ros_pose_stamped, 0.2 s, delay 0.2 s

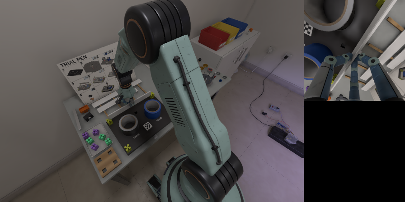R 463 -13 91, -3 3 -100, 100 1 -3, 2, tips 0 -13 146, 6 3 146, -6 3 146. Base. Camera 30 164 710, 46 -38 -80, -63 -78 0
pose: {position: {x: 0.4627, y: -0.0129, z: 0.0907}, orientation: {x: -0.705, y: -0.709, z: 0.001, w: 0.021}}
gripper: {position: 0.0016}
thumb: {thumb_x: 0.0000, thumb_y: -0.0131, thumb_z: 0.1464}
index: {index_x: 0.0056, index_y: 0.0031, index_z: 0.1463}
middle: {middle_x: -0.0061, middle_y: 0.0032, middle_z: 0.1461}
base: {forward: 0.0000, left: 0.0000, turn_left: 0.000}

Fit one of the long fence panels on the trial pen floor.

pose: {position: {x: 0.4629, y: -0.0157, z: 0.0876}, orientation: {x: -0.705, y: -0.709, z: 0.007, w: 0.012}}
gripper: {position: 0.0056}
thumb: {thumb_x: 0.0000, thumb_y: 0.0059, thumb_z: 0.1354}
index: {index_x: -0.0096, index_y: -0.0113, index_z: 0.1341}
middle: {middle_x: 0.0088, middle_y: -0.0094, middle_z: 0.1348}
base: {forward: -0.0001, left: 0.0001, turn_left: 0.000}
